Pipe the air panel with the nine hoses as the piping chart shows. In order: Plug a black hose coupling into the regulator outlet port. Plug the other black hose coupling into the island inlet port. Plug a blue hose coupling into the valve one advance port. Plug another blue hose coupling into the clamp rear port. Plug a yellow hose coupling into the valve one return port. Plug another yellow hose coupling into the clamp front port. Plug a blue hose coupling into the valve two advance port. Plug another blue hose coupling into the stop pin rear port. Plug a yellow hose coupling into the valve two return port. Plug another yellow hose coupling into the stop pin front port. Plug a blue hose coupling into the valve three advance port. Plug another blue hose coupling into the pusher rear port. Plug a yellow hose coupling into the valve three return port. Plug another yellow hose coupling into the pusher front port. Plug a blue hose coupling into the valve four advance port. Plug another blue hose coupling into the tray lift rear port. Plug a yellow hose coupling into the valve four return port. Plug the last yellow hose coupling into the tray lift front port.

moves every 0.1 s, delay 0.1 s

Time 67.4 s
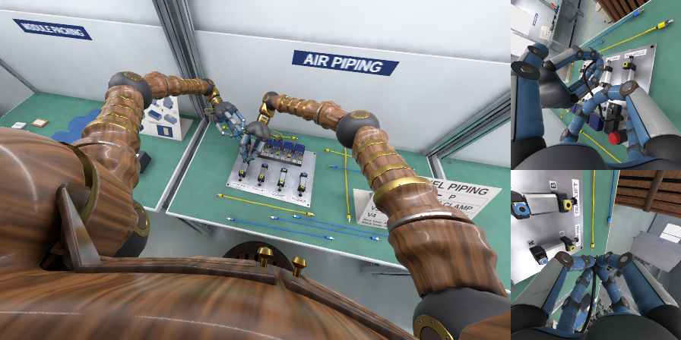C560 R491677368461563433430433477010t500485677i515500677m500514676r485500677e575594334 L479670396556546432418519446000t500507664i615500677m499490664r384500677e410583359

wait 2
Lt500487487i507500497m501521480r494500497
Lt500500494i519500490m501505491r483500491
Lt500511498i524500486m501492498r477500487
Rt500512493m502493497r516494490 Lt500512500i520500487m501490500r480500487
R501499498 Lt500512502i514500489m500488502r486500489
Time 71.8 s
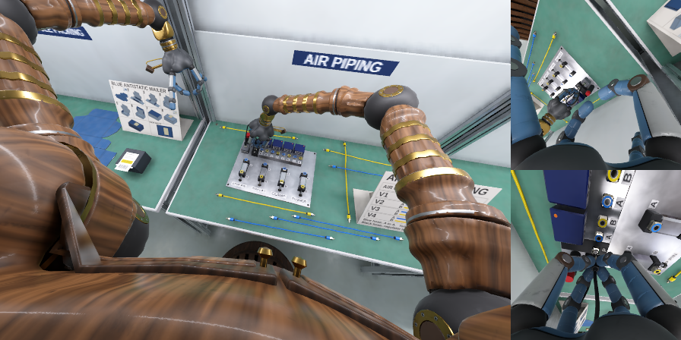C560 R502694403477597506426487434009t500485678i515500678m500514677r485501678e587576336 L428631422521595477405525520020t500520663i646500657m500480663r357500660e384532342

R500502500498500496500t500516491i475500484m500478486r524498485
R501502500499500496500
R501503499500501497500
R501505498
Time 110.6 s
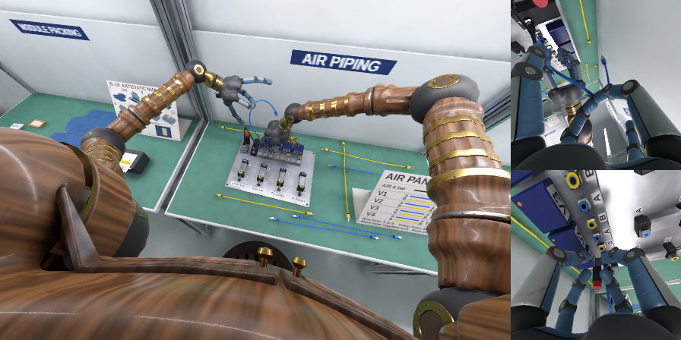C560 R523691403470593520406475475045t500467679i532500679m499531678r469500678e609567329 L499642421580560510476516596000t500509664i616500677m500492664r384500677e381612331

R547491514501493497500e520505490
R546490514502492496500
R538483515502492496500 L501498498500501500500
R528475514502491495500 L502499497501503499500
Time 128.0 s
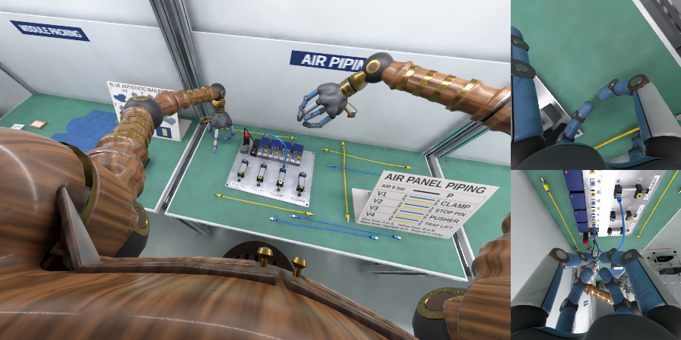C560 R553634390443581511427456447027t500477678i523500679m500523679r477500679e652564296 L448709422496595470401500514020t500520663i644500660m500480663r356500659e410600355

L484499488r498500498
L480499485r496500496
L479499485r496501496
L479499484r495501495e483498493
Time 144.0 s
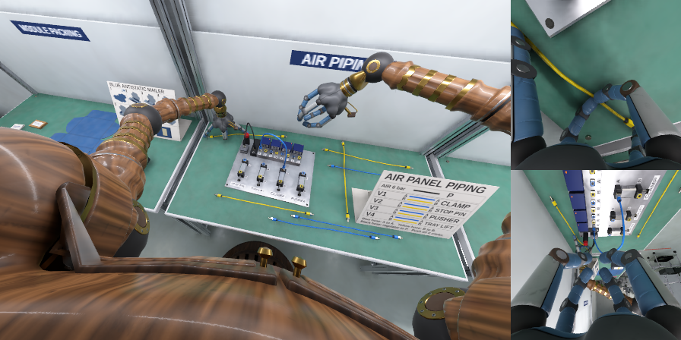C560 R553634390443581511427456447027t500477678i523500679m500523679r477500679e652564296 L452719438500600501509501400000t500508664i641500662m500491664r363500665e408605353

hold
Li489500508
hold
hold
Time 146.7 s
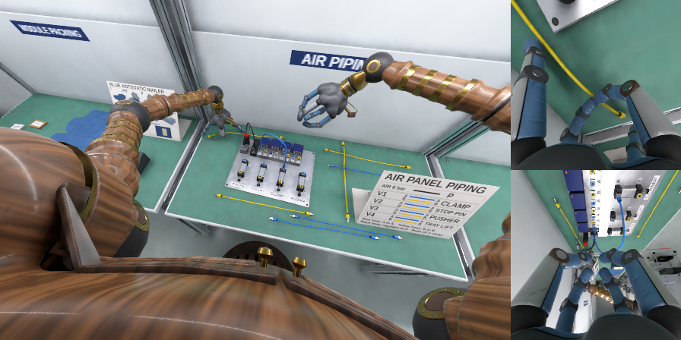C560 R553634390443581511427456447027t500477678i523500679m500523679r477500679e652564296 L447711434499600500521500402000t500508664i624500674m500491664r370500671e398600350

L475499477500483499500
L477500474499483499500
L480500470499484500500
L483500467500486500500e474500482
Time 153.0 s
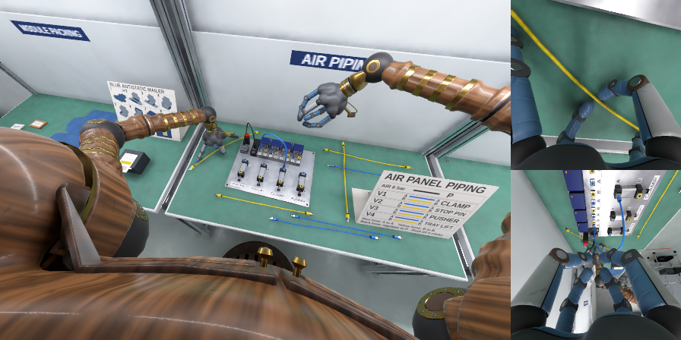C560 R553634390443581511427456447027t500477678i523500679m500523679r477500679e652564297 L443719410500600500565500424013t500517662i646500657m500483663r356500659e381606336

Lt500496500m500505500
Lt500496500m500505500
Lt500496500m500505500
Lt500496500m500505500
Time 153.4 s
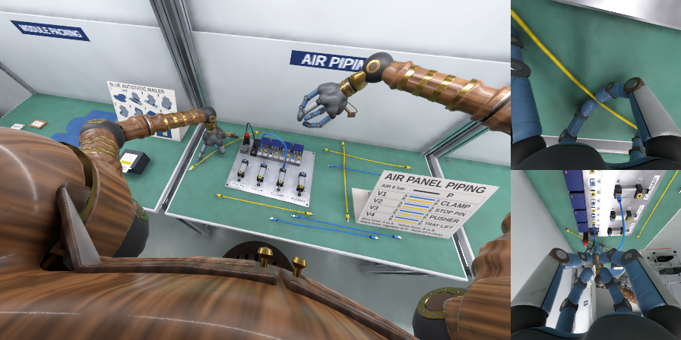C560 R553634390443581511427456447027t500477678i523500679m500523679r477500679e652564296 L443719410500600500565500424003t500512662i646500657m500489663r356500659e381606336

Lt500496500m500505500
Lt500496500m500505501
Lt500495500m500506502
Lt500494495i499500501m500509493r499500499
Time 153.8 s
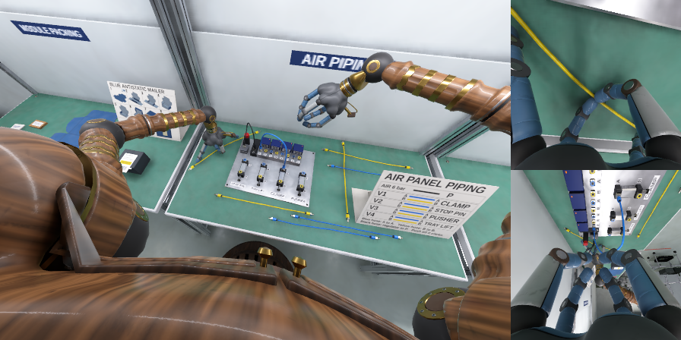C560 R553634390443581511427456447027t500477678i523500679m500523679r477500679e652564297 L442719410500600500565500424000t500510665i646500657m500492665r356500660e381606336

L500502498t500486488i495500504m500520482r502500502
Lt500479481i492500506m500528471r506500505
Li492500506m500529472r508500506
Li492500506r509500507
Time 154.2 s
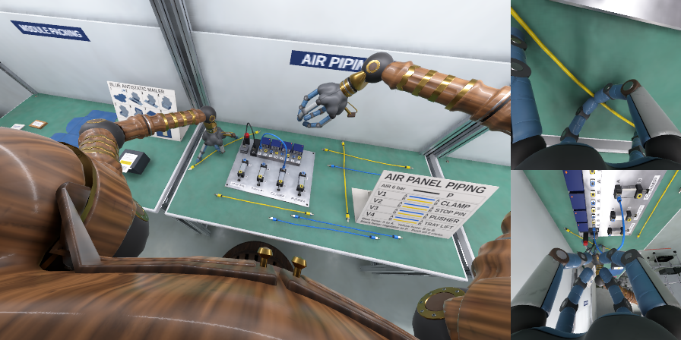C560 R553634390443581511427456447027t500477678i523500679m500523679r477500679e652564297 L442719410500600500565500424000t500509664i639500663m500492664r361500663e381606336

Li492500506r508500506
Li492500505r508500506
Li492500505
Li492500505
Li492500505
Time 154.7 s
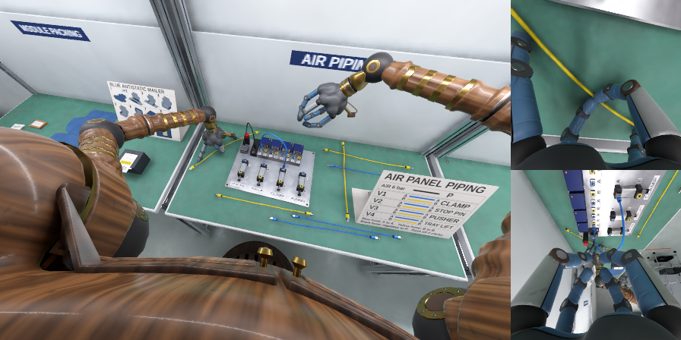C560 R553634390443581511427456447027t500477678i523500679m500523679r477500679e652564297 L442719410500600500565500424000t500509664i634500666m500492664r365500667e381606336

hold
Li492500505
Li492500505
hold
hold
Li492500505
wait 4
L500499499
L500494499
L500484498i492500505
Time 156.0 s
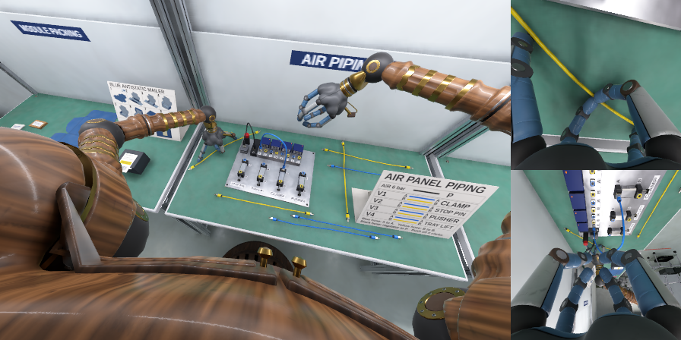C560 R553634390443581511427456447027t500477678i523500679m500523679r477500679e652564297 L443718410500600500565500424000t500509665i631500669m500492664r367500668e381605336

L500471498i492500505e496486504
L500457499i491500504e493477505
L500448499i491500504e492473505
L500445499e492472504
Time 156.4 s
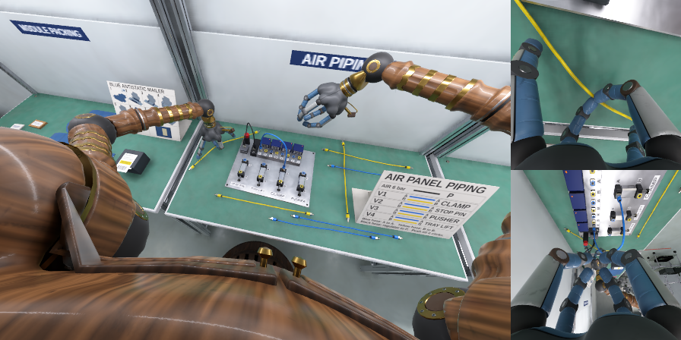C560 R553634390443581511427456447027t500477678i523500679m500523679r477500679e652564296 L443704410500600501565501424000t500509665i620500675m500492664r370500671e376596336

L500445499e494471505
L501445499e495472504
L501445499e496474503
L500449499e498475504
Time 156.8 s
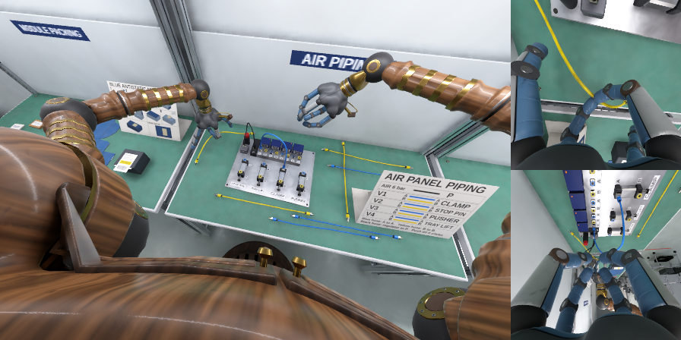C560 R553634390443581511427456447027t500477678i523500679m500523679r477500679e652564296 L443680410500600501565501424000t500509665i616500676m500492664r370500671e371583336

L500455499e499476504
L501463499
L501470499
L501474499
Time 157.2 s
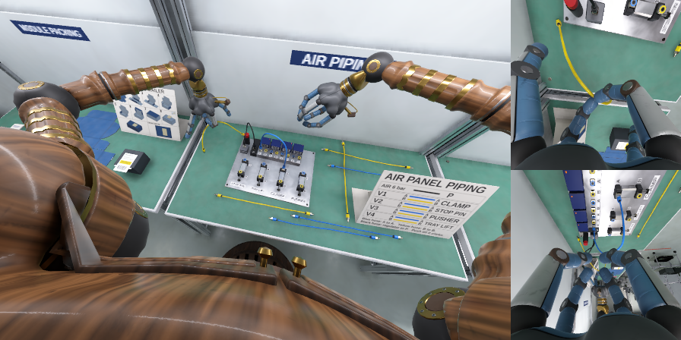C560 R553634390443581511427456447027t500477678i523500679m500523679r477500679e652564297 L442661410500600501565501424000t500509665i616500676m500492664r370500671e369574336

L500475499
L500478499
L501484499e504491504
L501490499e505494505
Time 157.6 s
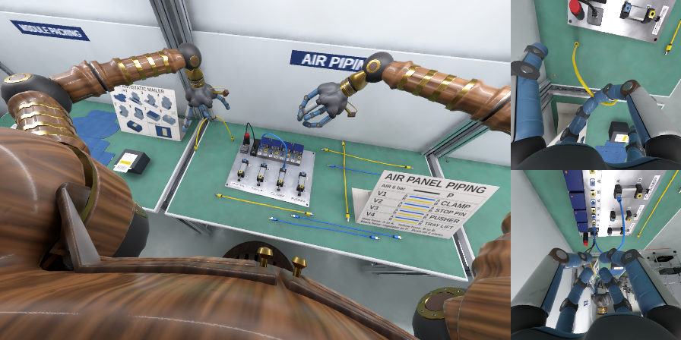C560 R553634390443581511427456447027t500477678i523500679m500523679r477500679e652564296 L442652410500600500565500424000t500509665i616500676m500492664r370500671e369569335

Le504499504
hold
hold
hold
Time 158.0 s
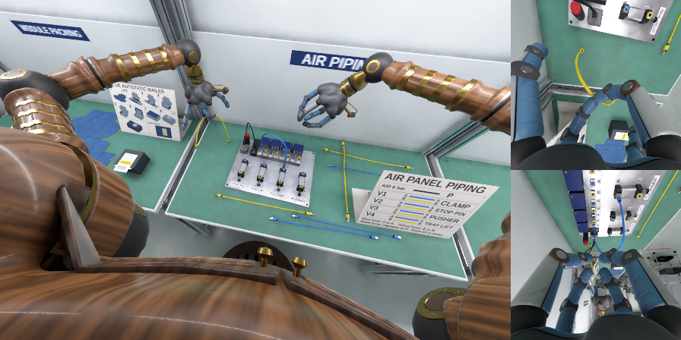C560 R553634390443581511427456447027t500477678i523500679m500523679r477500679e652564296 L442650410500600500565500424000t500509665i616500676m500492664r370500671e369569335

hold
hold
hold
hold
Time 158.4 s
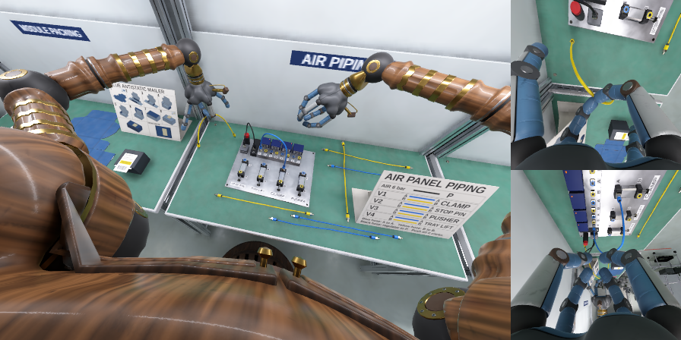C560 R553634390443581511427456447027t500477678i523500679m500523679r477500679e652564296 L443650410500600500565500424000t500509665i616500676m500492664r370500671e369569336

hold
hold
hold
hold
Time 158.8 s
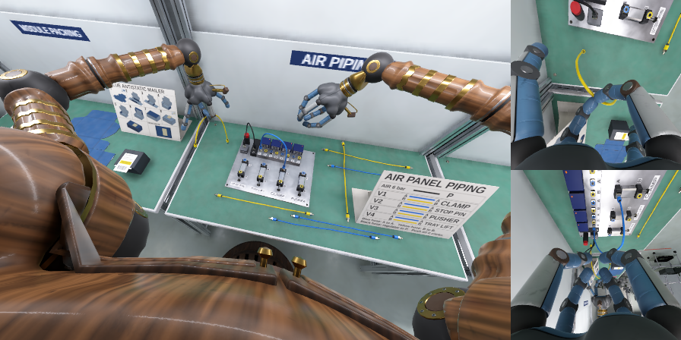C560 R553634390443581511427456447027t500477678i523500679m500523679r477500679e652564296 L443650410500600500565500424000t500509665i616500676m500492664r370500671e369569335

hold
hold
hold
hold
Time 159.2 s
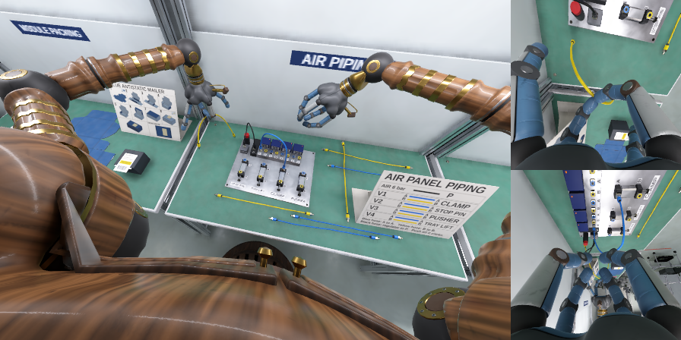C560 R553634390443581511427456447027t500477678i523500679m500523679r477500679e652564296 L443650410500600500565500424000t500509665i616500676m500492664r370500671e369569335

hold
hold
hold
hold
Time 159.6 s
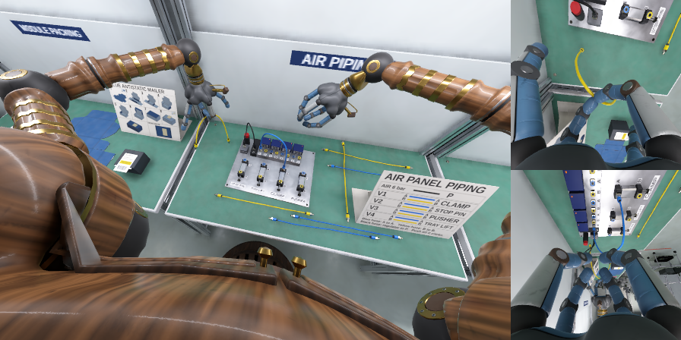C560 R553634390443581511427456447027t500477678i523500679m500523679r477500679e652564296 L443650410500600500565500424000t500509665i616500676m500492664r370500671e369569335

hold
hold
hold
hold
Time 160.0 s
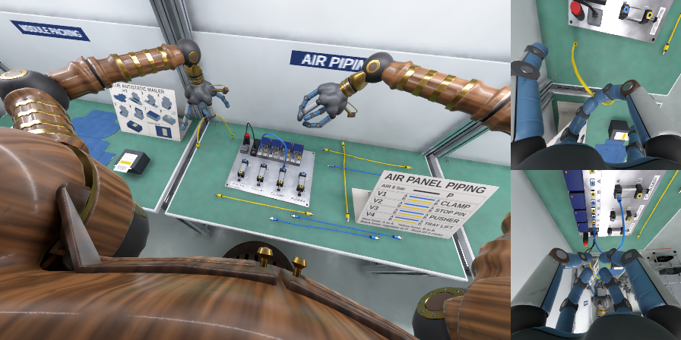C560 R553634390443581511427456447027t500477678i523500679m500523679r477500679e652564296 L443650410500600500565500424000t500509665i616500676m500492664r370500671e369569335

hold
hold
hold
hold
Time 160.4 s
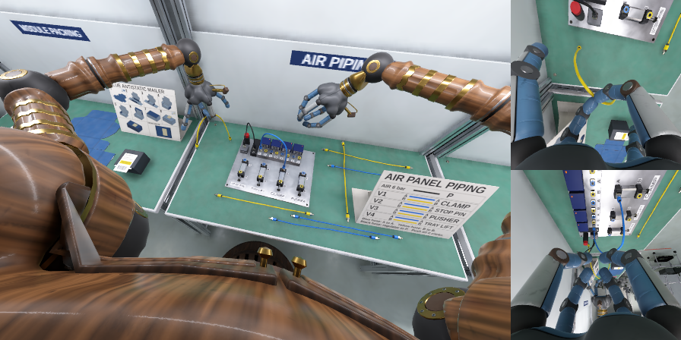C560 R553634390443581511427456447027t500477678i523500679m500523679r477500679e652564296 L443650410500600500565500424000t500509665i616500676m500492664r370500671e369569335

hold
hold
hold
hold
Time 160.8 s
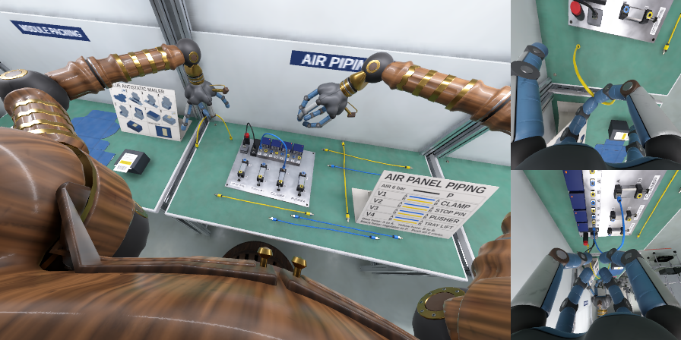C560 R553634390443581511427456447027t500477678i523500679m500523679r477500679e652564296 L443650410500600500565500424000t500509665i616500676m500492664r370500671e369569335

hold
hold
hold
hold
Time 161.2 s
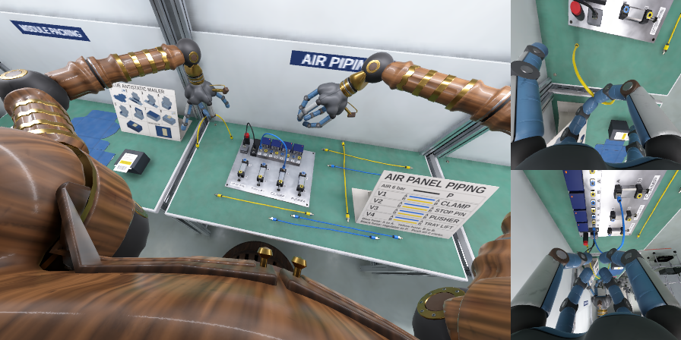C560 R553634390443581511427456447027t500477678i523500679m500523679r477500679e652564296 L443650410500600500565500424000t500509665i616500676m500492664r370500671e369569335

hold
hold
hold
hold
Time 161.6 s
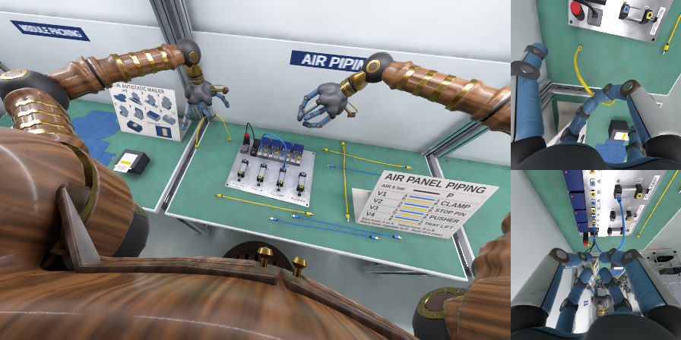C560 R553634390443581511427456447027t500477678i523500679m500523679r477500679e652564296 L443650410500600500565500424000t500509665i616500676m500492664r370500671e369569335

hold
hold
hold
hold
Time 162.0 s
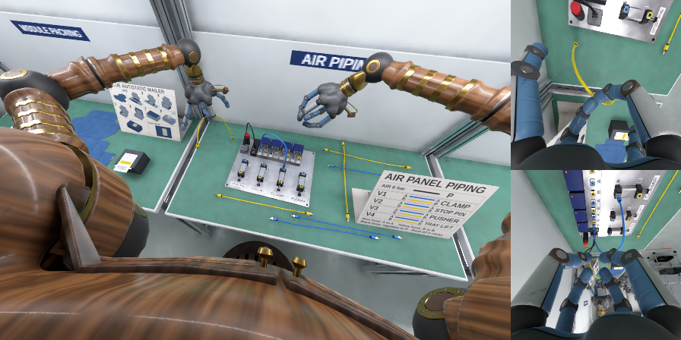C560 R553634390443581511427456447027t500477678i523500679m500523679r477500679e652564296 L443650410500600500565500424000t500509665i616500676m500492664r370500671e369569335

hold
hold
hold
hold
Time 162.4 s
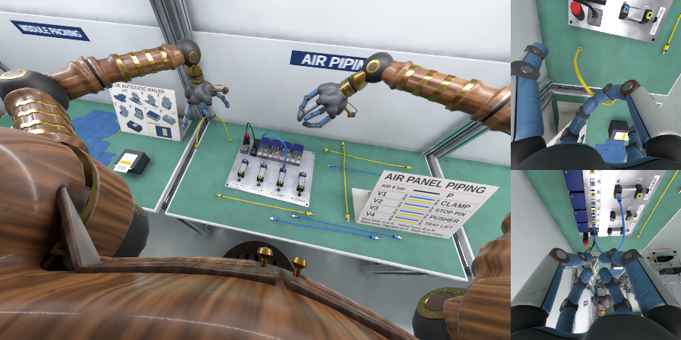C560 R553634390443581511427456447027t500477678i523500679m500523679r477500679e652564296 L443650410500600500565500424000t500509665i616500676m500492664r370500671e369569335

hold
Rt500495500i505500500m500506500r495500500 L501496498500501500500
Rt500489500i511500500m500511500r489500500 L502493497501503500500
Rt500485500i516500500m500516500r484500500 L503490495502505500500
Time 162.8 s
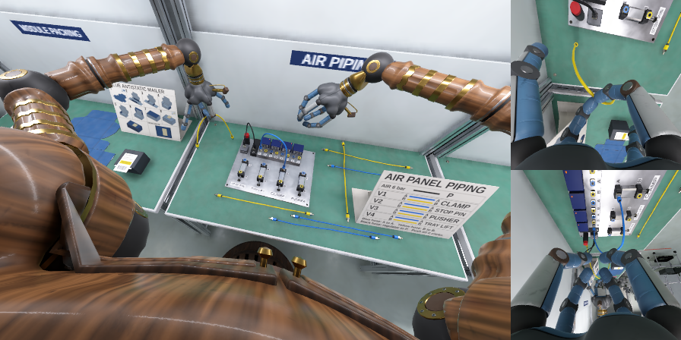C560 R553634390443581511427456447032t500474678i525500678m500525678r475500679e652564296 L443650409500600500564500424000t500509665i616500676m500492664r370500671e369568335

Rt500484500i518500500m500517500r482500500 L504488494503507500500
L504485494503509500500
L505482493503510500500e498489499
L506479492504512500500
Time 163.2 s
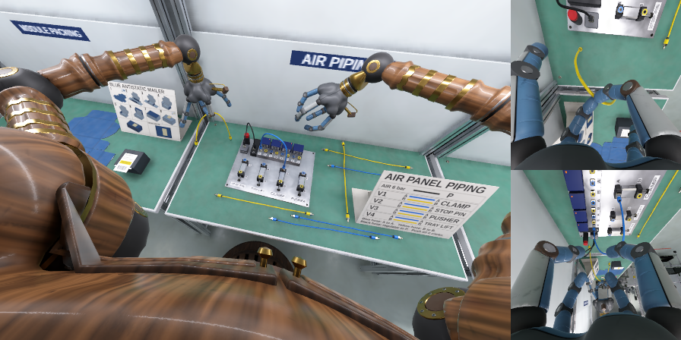C560 R553634390443581511427456447067t500456678i543500678m500543678r457500678e652564296 L444644408500600504555504416000t500509665i616500676m500492664r370500671e367565333

L507477490505514500500
L508474489506515500500
L508472489506516500500
L508471489506517500500e494486493
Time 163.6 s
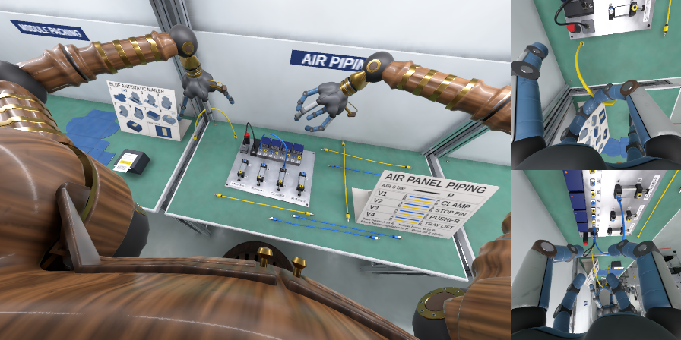C560 R553634390443581511427456447069t500456678i545500678m500544678r455500679e652564296 L447633404502599513535511407000t500509664i616500676m500492664r370500671e363559330

L508471489506518500500e496486494
L508471489506518500500e495488493
L509472488506517500500
L508471489506517500500
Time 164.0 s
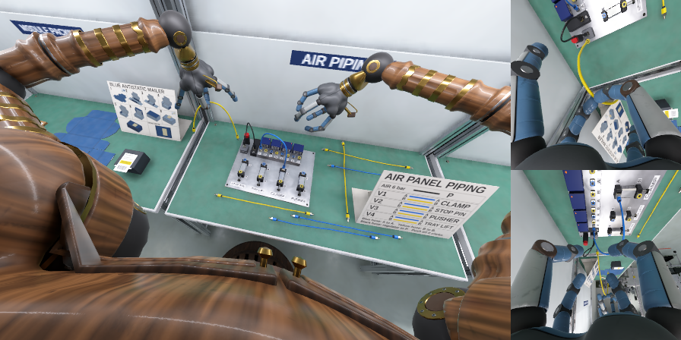C560 R553634390443581511427456447069t500456678i545500678m500544678r455500679e652564297 L451623401505598520512520403000t500509664i616500676m500492664r370500671e361555326

L508472489506517500500
L509471489506517500500e494492492
L509471488506518499500e496491492
L508471489506518500500e496494493
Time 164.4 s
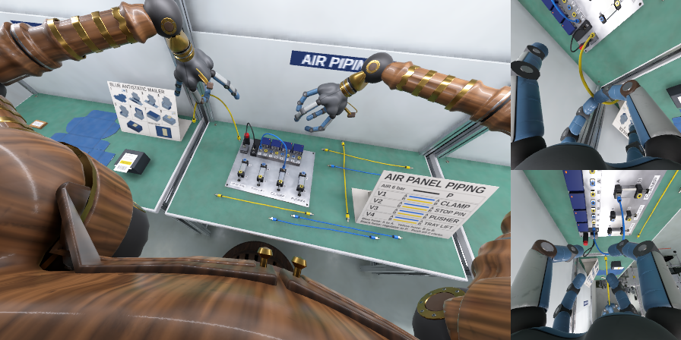C560 R553634390443581511427456447069t500456678i545500678m500544678r455500679e652564297 L455609396512595529483530406000t500509664i616500676m499492664r370500671e357549320

L508471489506517500500e496498494
L508472489506517500500e497498495
L508472489506518500500e497498495
L508472490506518499500e498500496
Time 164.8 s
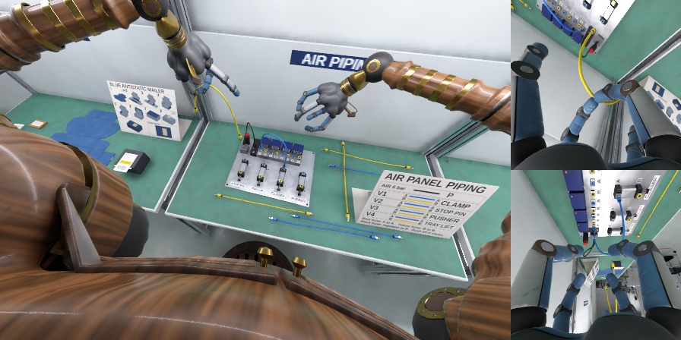C560 R553634391443581511427456447069t500456678i545500678m500544678r455500679e652564297 L459596392520592533458539418000t500509664i616500676m499492664r370500671e355547316

L509473489506517499500
L511475491506517500500
L513477493506517500500
L515480496506517500500
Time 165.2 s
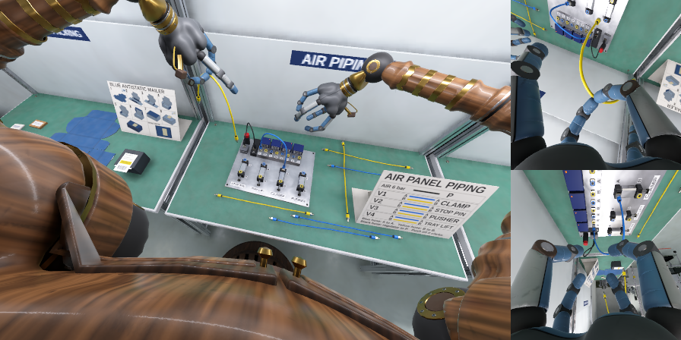C560 R553634391443581511427456447069t500456678i545500678m500544678r455500679e652564297 L463585389530589535438546436000t500509664i616500676m499492664r370500671e354548315

L517483498506518500500e506505510
L519486500506518500500e508506513
L521488502506517499500e510507515
L523491504506517499500
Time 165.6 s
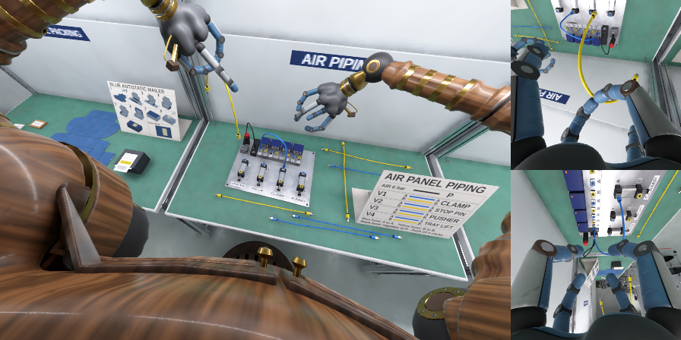C560 R553634391443581511427456447069t500456678i545500678m500544678r455500679e652564297 L471578389539586534424550460000t500509664i616500676m499492664r370500671e356551320

L525494505507518500500
L527497507507517500500
L528499509506517500500
L528499510506517500500e519512523
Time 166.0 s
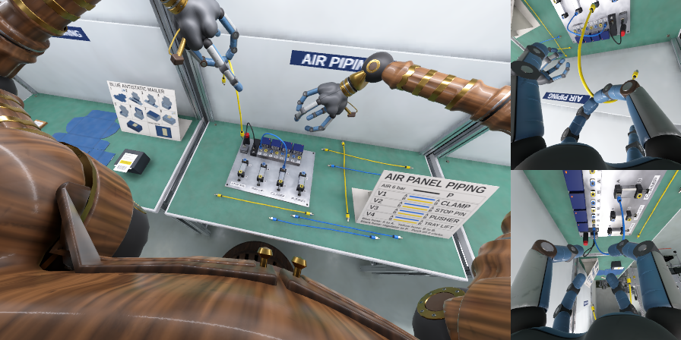C560 R553634391443581511427456447069t500456678i545500678m500544678r455500679e652564297 L482576392548583530416553487000t500508664i616500676m499492664r370500671e363555329

L529499510507517499500e520511522
L529499509507517499500e520511521
L529499509507517500500e524510523
L529499509507517500500e524511522
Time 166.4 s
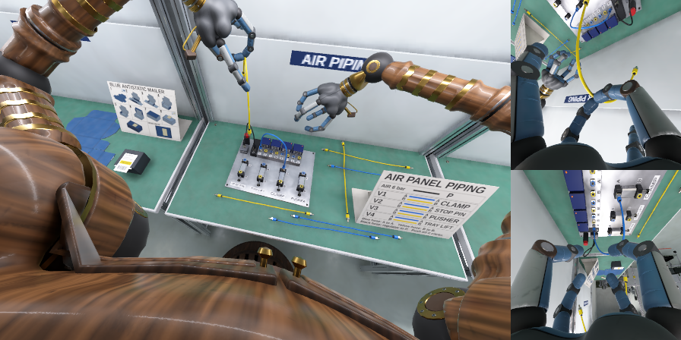C560 R553634390443581511427456447069t500456678i545500678m500544678r455500679e652564297 L495576397555580524417553515000t500508664i616500676m499492664r370500671e372559338

R500499499 L529499510507517499500e525510521
R495499500 L528499510506517500500e527509521
R488499501 L528499510506517500500e529508521
R479499503 L529499510507517499500e529507520
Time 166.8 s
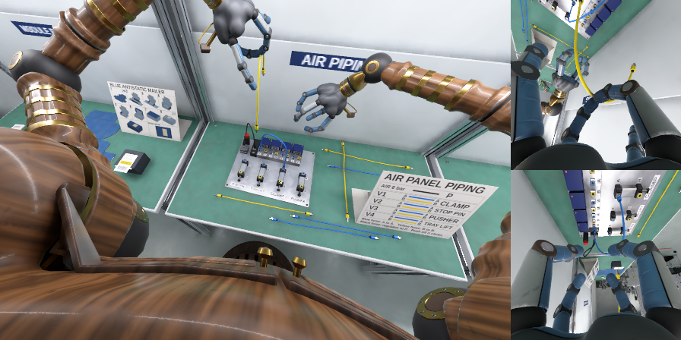C560 R551634391443581511427456447069t500456678i545500678m500544678r455500679e651564298 L508576402560578515424550542000t500508664i616500676m498492664r370500671e383563347

R472499505 L528499510507517499500
R469499505e482498521 L525499509506516500500e518505512
R469499504e482497520 L523499508506514500500e527503516
R476498503 L521498506505512500500e527503514
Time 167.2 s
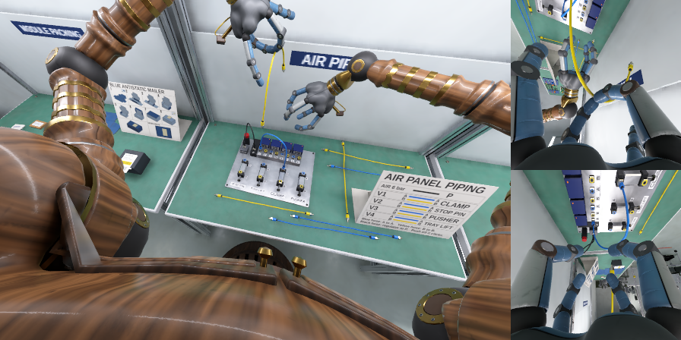C560 R539635393443582511427456447069t500456678i545500678m500544678r455500679e644562305 L519576407563577506438546564000t500508664i616500676m498492664r370500671e394564354

R485499501 L519499505504510500500e525503512
L516498504504508500500
R499500498 L513499502503507500500
L509499501502505500500
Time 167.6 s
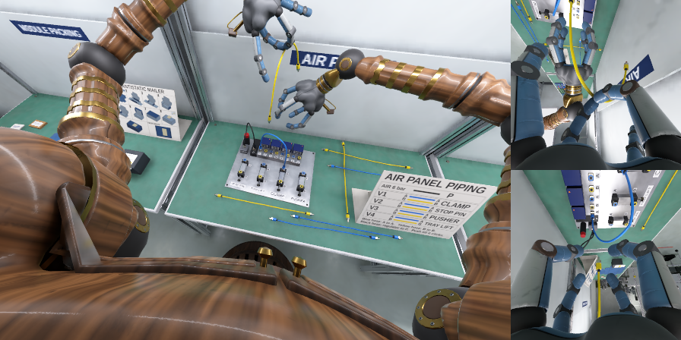C560 R533634394443582511427456447069t500456678i545500678m500544678r455500679e642561307 L527576410564577501449541576000t500508664i616500676m498492664r370500671e403564358

L506499501502503500500
hold
hold
hold
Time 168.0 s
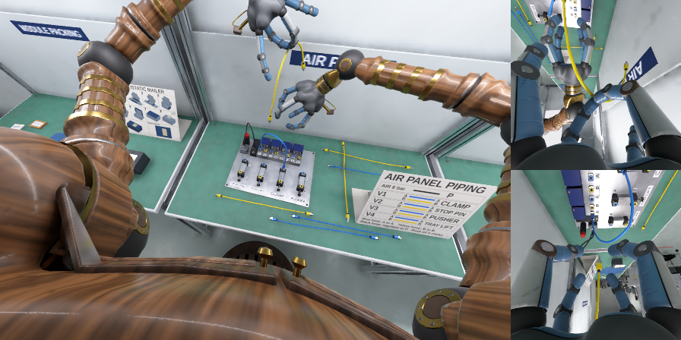C560 R533634394443581511427456447069t500456678i545500678m500544678r455500679e641562307 L529576411564577499452540578000t500508664i616500676m498492664r370500671e404564359

hold
hold
L501499499
hold
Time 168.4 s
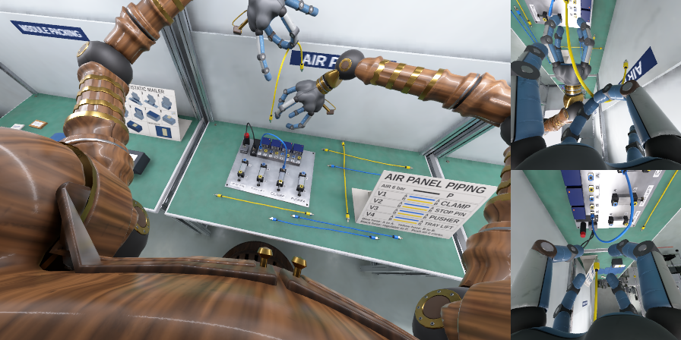C560 R533634394443581511427456447069t500456678i545500678m500544678r455500679e642562308 L529576411564577500452540578000t500508664i616500676m498492664r370500671e405564359

hold
hold
hold
hold
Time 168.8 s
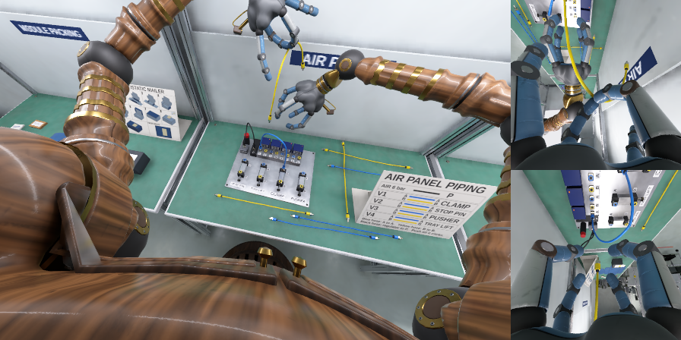C560 R533634394443581511427456447069t500456678i545500678m500544678r455500679e642562308 L529576411564577500452540578000t500508664i616500676m498492664r370500671e405564359

hold
R487500502499500500500t500503500i497500500m500497500r503500500
R475502504499500499500t500504500i496500500m500496500r504500500
R470504505r504500500e477500520
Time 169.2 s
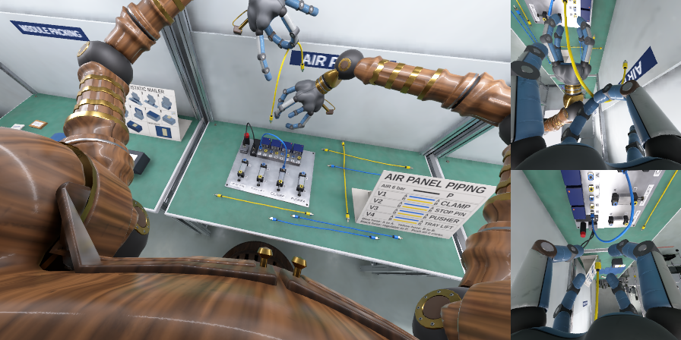C560 R529634395443581510427456448066t500457678i544500678m500543678r456500679e637562311 L529576411564577500452540578000t500508664i616500676m498492664r370500671e404564359

R473504504500500499500t500504500i496500500m500496500r504500500e478499519
R479505503t500504500i496500500m500496500r504500500
R486507501i496500500r504500500
R493507499t500505498i491500497m500491497r509500497 L501500497500501500500
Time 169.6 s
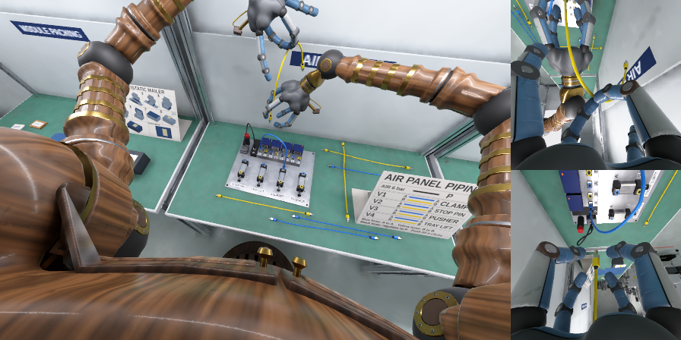C560 R519638397444582510427456448056t500462678i539500678m500538678r461500679e631563316 L529577411564577500452540578000t500508664i616500676m498492664r370500671e405565359

Rt500500501i499500500m500499500r501500500
Rt500504499i494500498m500494498r506500498
R501499498t500509497i488500495m500488495r513500495
Rt500499500i502500501m500503501r498500501
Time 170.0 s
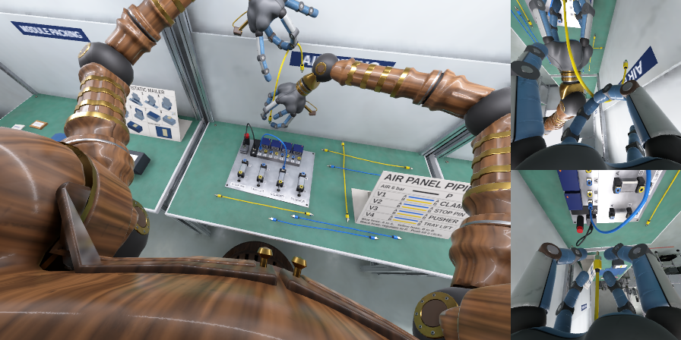C560 R518639397444582510427456448047t500466678i533500677m500533677r467500677e630564317 L529577411564577499453540579000t500508664i616500676m498492664r370500671e405565359

Rt500500502i503500503m500503503r497500503
Rt500503503i500500504m500500504r500500504
Rt500510501i491500502m500491502r509500502
Rt500512500i488500500m500488500r512500500
